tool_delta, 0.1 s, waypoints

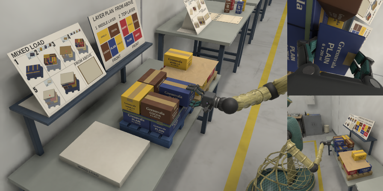R 248 817 1203, -88 1 48, -1 -100 0, 92. Base. Camera 1040, 0 56 83, 100 0 0

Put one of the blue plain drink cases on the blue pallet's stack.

R528495501497501501476 B500500500
